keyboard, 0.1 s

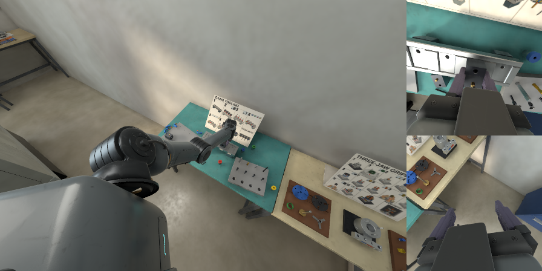R 431 695 -268, 62 79 3, 20 -11 -97, 94. L 163 894 549, -5 100 -2, 85 4 -53, 40. Base. Head 76 56. Camera 1856, 0 83 56, 100 0 0

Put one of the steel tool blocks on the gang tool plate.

L> a1 f1 l1 x39
